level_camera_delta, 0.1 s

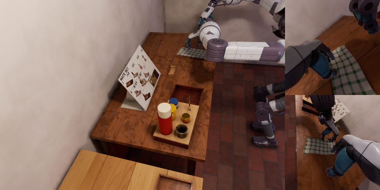R 455 852 1697, 0 100 0, -85 0 -52, 70, tips 21 13 153, 30 103 154, 6 103 154. L 329 949 1553, -1 100 1, 90 1 -44, 38, tips 21 -29 153, 30 -88 154, 6 -87 154. Base. Camera 1027, -9 69 72, 99 13 0

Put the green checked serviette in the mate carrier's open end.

R500501500500500500501t500500500i500500500m500500500 L508501501499491499501t500500500i500500500m500500500 B500500500
